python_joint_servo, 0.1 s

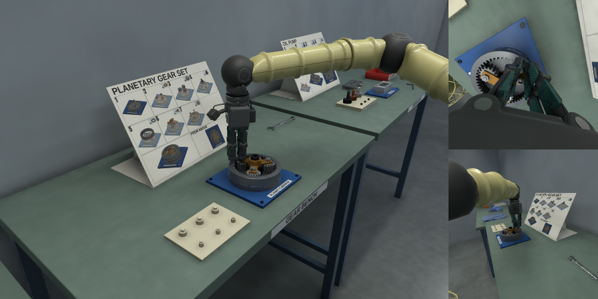R joints 105 35 78 94 102 87 14, 791 -106 82, 0 0 -100, 69 -73 0, 16. Torso joints 537. Base. Camera 292 634 530, 53 -72 -44, -81 -59 0
arm.servo_j([1.838, 0.610, 1.368, 1.641, 1.788, 1.512, 0.247])
arm.gripper.move(0.016)
torso.move(0.537)
base.move(0.000, 0.000, 0.000)

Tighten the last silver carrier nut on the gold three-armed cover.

arm.servo_j([1.846, 0.611, 1.355, 1.635, 1.796, 1.505, 0.380])
arm.gripper.move(0.000)
